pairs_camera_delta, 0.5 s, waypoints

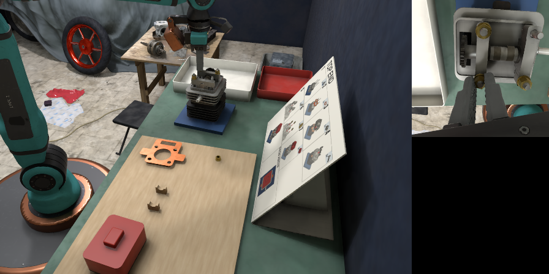R -19 -233 1048, 0 77 63, -4 63 -77, 12. Camera 1442, 0 -77 -63

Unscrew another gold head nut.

position x=+0 y=+0 z=+1 rotation rx=+0.1 ry=-2.3 rz=-1.8 grip=+14
